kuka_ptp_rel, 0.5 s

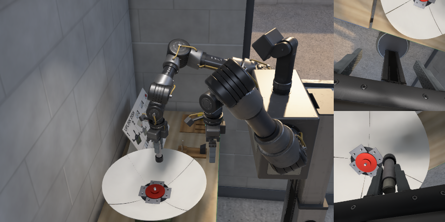R joints 106 13 -114 98 -68 13 -163, 520 -110 283, -1 -1 -100, -38 -92 1, 23. L joints 149 18 -110 142 -44 34 -142, 300 125 470, 0 0 -100, 0 -100 0, 110. Torso joints 810. Base. Camera 362 1243 1351, 7 -84 -54, -100 -6 -3

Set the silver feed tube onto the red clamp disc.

R: PTP_REL {A1 -6.44, A2 -13.57, A3 -2.03, A4 -16.28, A5 1.89, A6 0.26, A7 -3.90}
R: GRIP(0.5)
L: PTP_REL {A1 -0.01, A2 -0.13, A3 0.06, A4 0.02, A5 0.05, A6 -0.06, A7 0.15}
